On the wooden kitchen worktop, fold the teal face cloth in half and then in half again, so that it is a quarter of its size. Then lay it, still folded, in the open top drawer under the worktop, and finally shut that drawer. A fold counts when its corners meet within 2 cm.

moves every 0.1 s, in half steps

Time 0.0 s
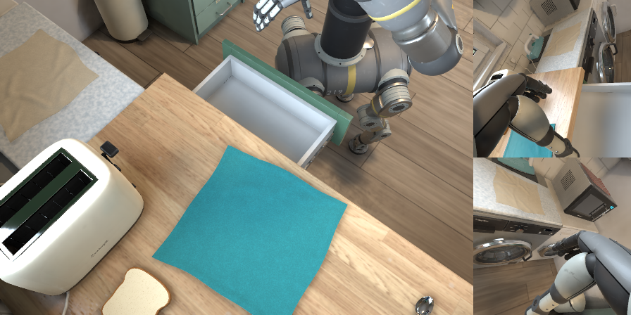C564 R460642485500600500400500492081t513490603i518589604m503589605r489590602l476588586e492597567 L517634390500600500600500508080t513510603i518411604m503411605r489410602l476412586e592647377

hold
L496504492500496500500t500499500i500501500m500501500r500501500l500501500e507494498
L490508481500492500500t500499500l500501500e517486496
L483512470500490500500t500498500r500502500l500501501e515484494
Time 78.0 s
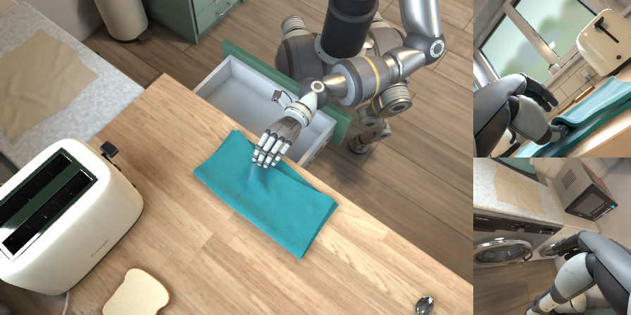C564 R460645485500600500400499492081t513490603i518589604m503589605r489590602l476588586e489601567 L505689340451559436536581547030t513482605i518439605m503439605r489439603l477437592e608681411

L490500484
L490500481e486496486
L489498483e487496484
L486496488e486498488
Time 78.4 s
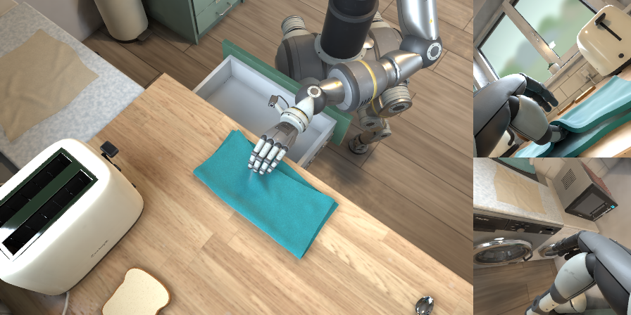C564 R460645485500600500400500492081t513490603i518589604m503589605r489590602l476588586e489601567 L502688336451559436536581547030t512482605i518439605m503439605r489439603l477437592e605680408

L484498497e486500491
L484496507e488500495
L484496513e491502498
L483496517e490504499
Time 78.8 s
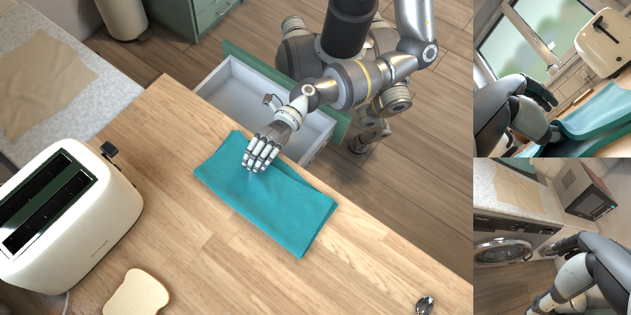C564 R460645485499600500400499492081t513490603i518589604m503589605r489590602l476588586e489601567 L499688338451559436536581547030t512482605i518439605m503439605r489439603l477437592e602680407

L483498520e490506502
L485498521e491506505
L486500520e491506505
L487500518e491506505
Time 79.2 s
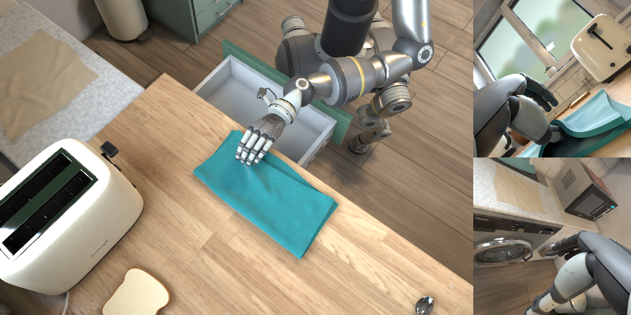C564 R460645485499600500400499492081t513490603i518589604m503589605r489590602l476588586e489601567 L496687342451559436536581547030t512482605i518439605m503439605r489439603l477437592e600682408

L487500518e492506506
L487502518e492506506
L487502518e491506505
L489500517e492506504
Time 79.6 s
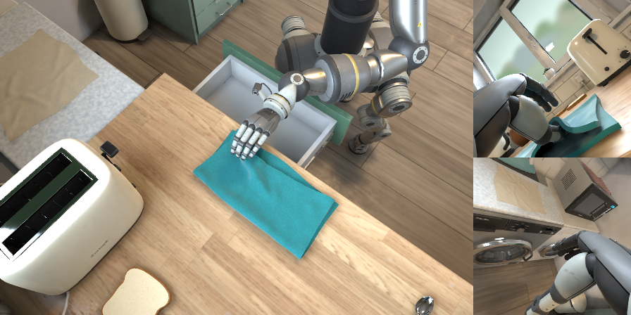C564 R460645485500600500400499492081t513490603i518589604m503589605r489590602l476588586e489601567 L493687346451559436536581547030t512482605i518439605m503439605r489439603l477437592e599683409

L490498515e492504504
L491500514e493504505
L491498514e493504505
L493500515e493504505
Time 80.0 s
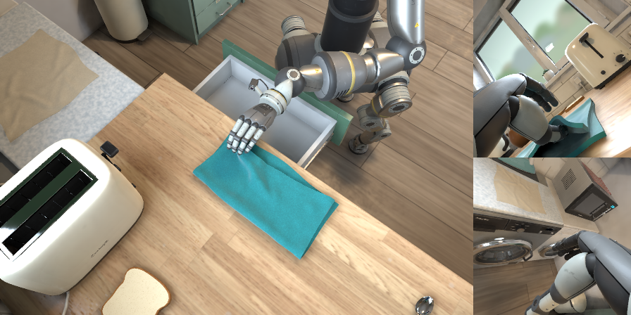C564 R460645485499600500400499492081t513490603i518589604m503589605r489590602l476588586e489601567 L491687349451559436536581547030t512482605i518439605m503439605r489439603l477437592e597684410

L493500512e495504503
L494502510e495504503
L495502509e495504503
Le497502503
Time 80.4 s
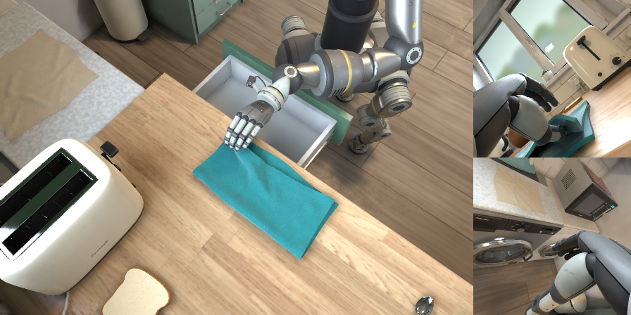C564 R460645485500600500400499492081t513490603i518589604m503589605r489590602l476588586e489601567 L490687351451559436536581547030t512482605i518439605m503439605r489439603l477437592e596685411

L499500502
hold
L500500500
Lt500497500i500502500m500502500r500503499l499501500
L502500501t500496500m500501500r500505499l499505500
L502502501t501487497i500506499m500503499r500506500l500506500
